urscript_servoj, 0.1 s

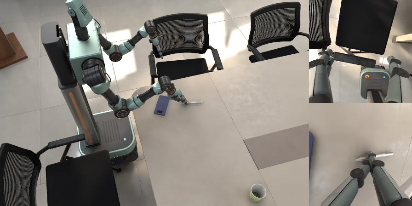R joints 12 2 109 -1 -94 6, 563 -259 15, 46 -6 -89, 88 -10 46, 0, tips 0 23 142, 12 24 158, -12 23 157. L joints 21 0 107 0 -113 90, 542 237 47, 26 0 -97, 0 -100 0, 126, tips 0 75 145, 12 -74 147, -12 -74 147. Torso joints 594. Camera 170 -1320 1477, 12 60 -79, 97 -25 -4
servoj([0.2170, 0.0338, 1.8972, -0.0228, -1.6371, 0.1066]) # right
rq_move(255) # right
set_thumb([0.000, 0.023, 0.142]) # right
set_index([0.012, 0.024, 0.158]) # right
set_middle([-0.012, 0.023, 0.157]) # right
servoj([0.3654, -0.0015, 1.8665, -0.0020, -1.9713, 1.5697]) # left
rq_move(0) # left
set_thumb([0.000, 0.075, 0.145]) # left
set_index([0.012, -0.074, 0.147]) # left
set_middle([-0.012, -0.074, 0.147]) # left
set_torso([0.594])

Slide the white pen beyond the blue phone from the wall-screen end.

servoj([0.2329, 0.0027, 1.8734, -0.0206, -1.6272, 0.0369]) # right
set_thumb([0.000, 0.037, 0.132]) # right
set_index([0.012, 0.014, 0.157]) # right
set_middle([-0.012, 0.009, 0.155]) # right
